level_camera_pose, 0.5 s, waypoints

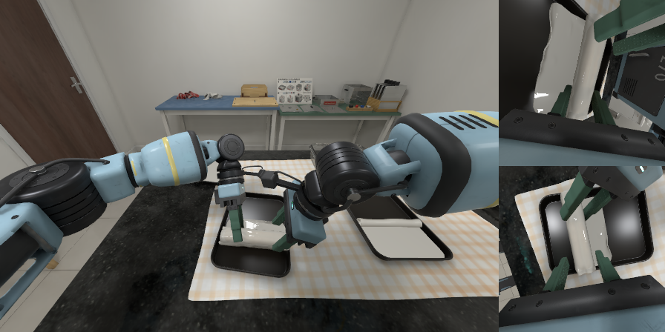R 65 340 220, -34 93 14, 10 -11 99, 50. L -25 368 239, 15 75 -65, -8 -64 -76, 38. Base. Head 0 35. Camera 402, 0 57 82, 100 0 0
R516585305466593514510489599050 L494592310515575435492436424038 B500500500 E500500

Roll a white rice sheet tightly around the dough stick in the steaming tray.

R516587303469585543508458590050 L494592310515575435492436424036
